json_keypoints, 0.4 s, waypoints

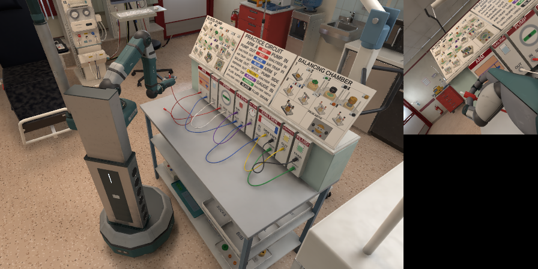R 575 -156 1088, 96 28 -6, 28 -96 4, 1, tips 17 35 105, 19 56 108, 7 46 63. Base. Camera -1048 -768 1978, 75 18 -64, 23 -97 0
{"arm": {"points": [460.2, -190.1, 1095.4, 572.1, -146.3, 1087.7, 578.0, -166.3, 1088.6], "thumb": [17.2, 35.1, 105.3], "index": [18.8, 56.2, 107.9], "middle": [6.6, 45.6, 62.7]}, "base": [0.0, 0.0, 0.000]}

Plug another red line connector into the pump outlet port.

{"arm": {"points": [465.4, -201.9, 1168.6, 575.9, -159.6, 1191.1, 581.4, -178.8, 1191.3], "thumb": [20.2, 53.5, 94.9], "index": [22.5, 38.0, 95.6], "middle": [6.6, 44.7, 62.5]}, "base": [0.0, 0.0, -0.001]}
